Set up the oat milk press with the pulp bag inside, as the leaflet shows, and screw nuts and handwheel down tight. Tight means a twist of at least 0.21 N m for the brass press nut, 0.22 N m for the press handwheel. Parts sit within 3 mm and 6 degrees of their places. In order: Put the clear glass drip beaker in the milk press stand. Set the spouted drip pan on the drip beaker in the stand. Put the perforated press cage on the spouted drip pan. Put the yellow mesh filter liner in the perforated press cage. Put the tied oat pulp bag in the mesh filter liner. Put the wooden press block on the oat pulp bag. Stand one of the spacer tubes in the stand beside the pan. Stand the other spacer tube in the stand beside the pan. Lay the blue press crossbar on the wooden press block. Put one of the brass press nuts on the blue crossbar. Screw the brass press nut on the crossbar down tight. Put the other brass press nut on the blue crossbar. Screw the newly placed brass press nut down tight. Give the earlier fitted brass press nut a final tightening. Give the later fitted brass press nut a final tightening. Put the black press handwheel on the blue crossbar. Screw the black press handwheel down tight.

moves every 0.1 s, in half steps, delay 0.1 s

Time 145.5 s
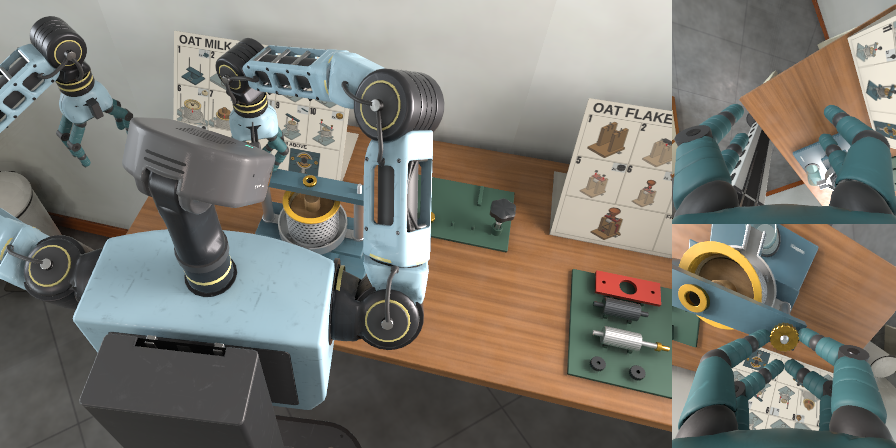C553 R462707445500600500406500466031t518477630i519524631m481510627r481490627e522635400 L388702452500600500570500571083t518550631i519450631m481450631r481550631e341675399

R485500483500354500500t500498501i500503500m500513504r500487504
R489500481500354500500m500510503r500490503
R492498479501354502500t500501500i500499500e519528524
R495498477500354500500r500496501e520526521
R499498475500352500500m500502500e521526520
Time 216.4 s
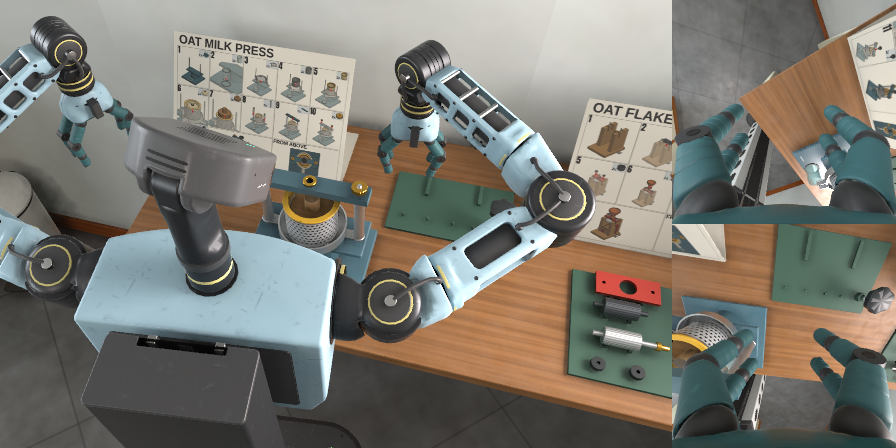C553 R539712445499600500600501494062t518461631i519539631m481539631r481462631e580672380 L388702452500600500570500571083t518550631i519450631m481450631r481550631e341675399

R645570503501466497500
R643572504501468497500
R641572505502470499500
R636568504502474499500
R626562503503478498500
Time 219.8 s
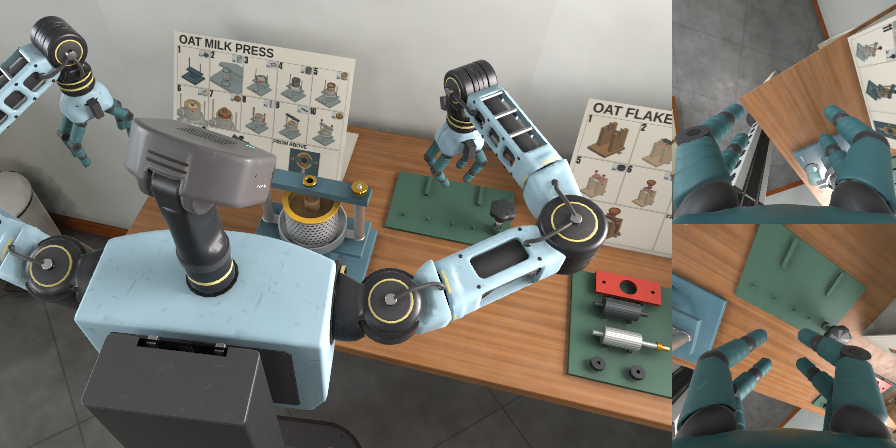C553 R549717448501600501597499526036t518473631i519525631m481525631r481475631e580673381 L388702452500600500570500571083t518550631i519450631m481450631r481550631e341675399

R345428499e447450574
R343430495e438448575
R341438489e432448572
R339446481e423452570
R336456473e418456566
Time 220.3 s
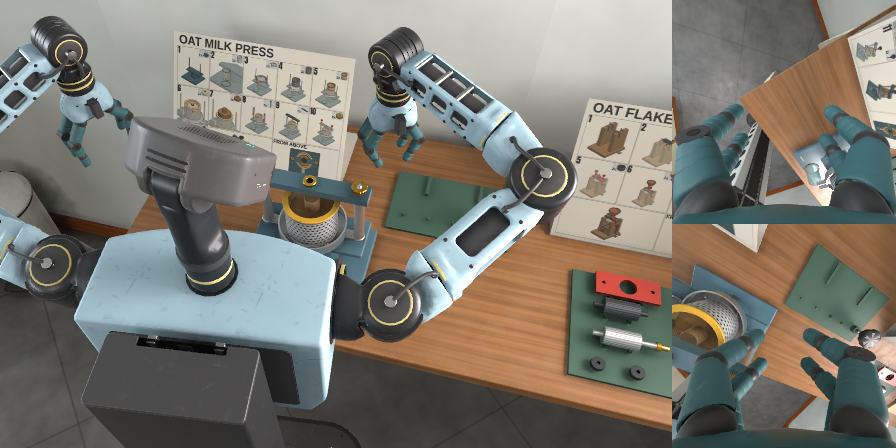C553 R517703448501600501597499526039t518472631i519528631m481527631r481473631e568663395 L388702453500600500570500571083t518550631i519450631m481450631r481550631e341675399

R336464466e411458561
R335474460e404462558
R336482457e397464554
R343498458e395472547
R356512459
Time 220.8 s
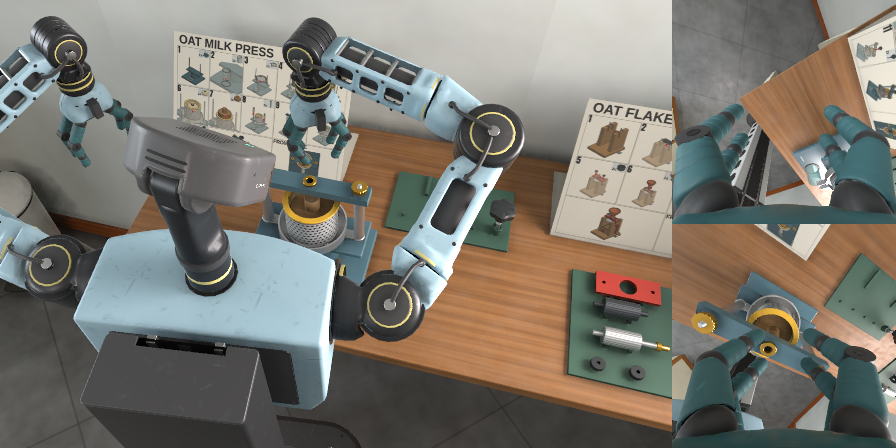C553 R484697441501600501597499526039t518472631i519528631m481527631r481473631e548654407 L388702453500600500570500571083t518550631i519450631m481450631r481550631e341675399

R390524469
R425526478
R462520488
hold
hold
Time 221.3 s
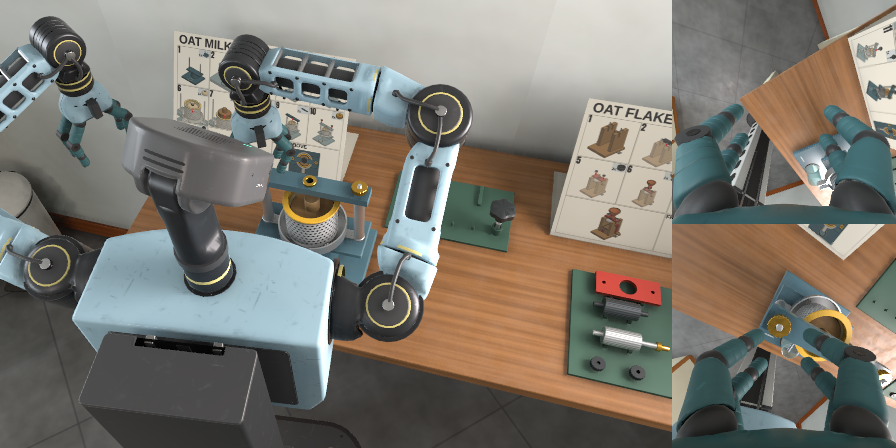C553 R465701437501600500597499526039t518472631i519528631m481527631r481473631e537654411 L388702453500600500570500571083t518550631i519450631m481450631r481550631e341675399

hold
R501500497
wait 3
R505500497
hold
hold
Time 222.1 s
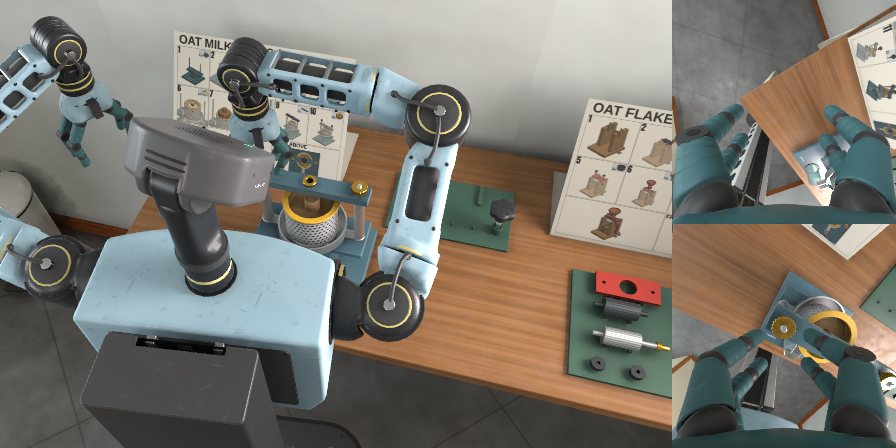C553 R465701436500600500597500526039t518472631i519528631m481527631r481473631e537654412 L388702453500600500570500571083t518550631i519450631m481450631r481550631e341675399

hold
R502512496
R502524496
R502534496
R501534497
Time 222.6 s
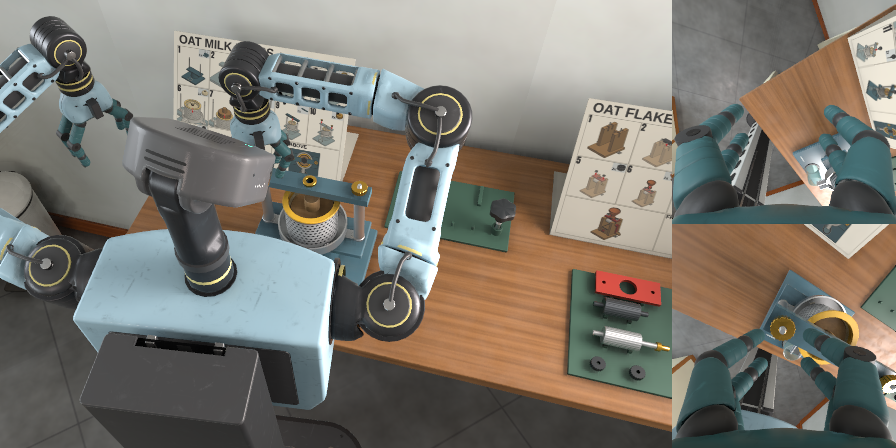C553 R465705436500600500597500526039t518472631i519528631m481527631r481473631e538655412 L388702452500600500570500571083t518550631i519450631m481450631r481550631e341675399

R501524497
hold
R502504496
hold
hold
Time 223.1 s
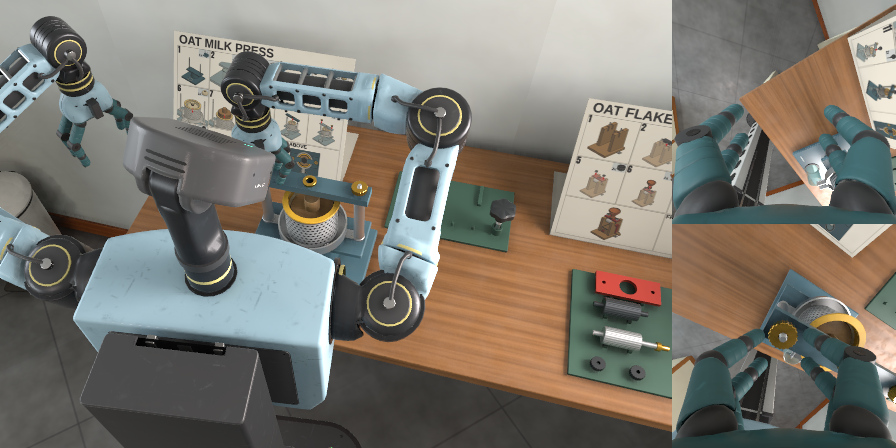C553 R465708436500600500597500526039t518472631i519528631m481527631r481473631e538656413 L388702453500600500570500571083t518550631i519450631m481450631r481550631e341675399

hold
Rt500512500i500488500m500488500r500512500
hold
Rt500511500i500488500m500489500r500512500
R502500499500502500500t500506497i500492497m500492496r500508496
Rt500515492i500477488m500480489r500520489
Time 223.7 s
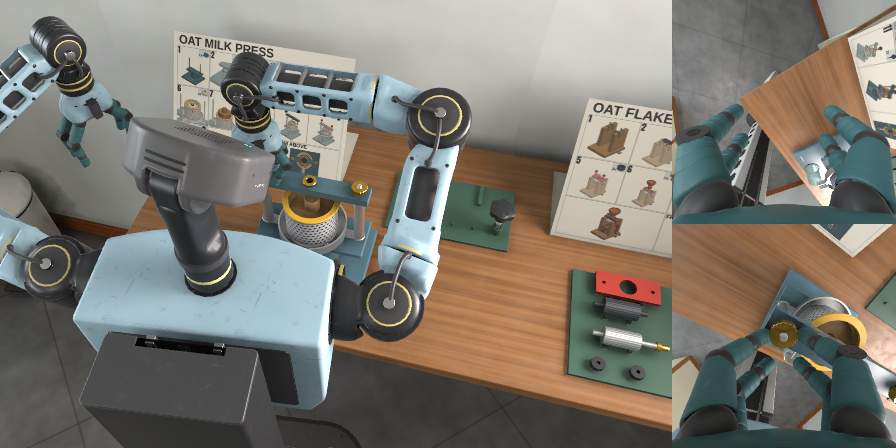C553 R465708436500600500597500526026t518479632i519521632m481516631r481484631e538656413 L388702452500600500570500571083t518550631i519450631m481450631r481550631e341675399

R502500499500504500500t500524487i500464478m500470480r500530480
R499498498500516500500t500525487r500525483
R497498499500528500500t501527487i500463478m500478486r500522486
R498498501500526500500
Rt501526488
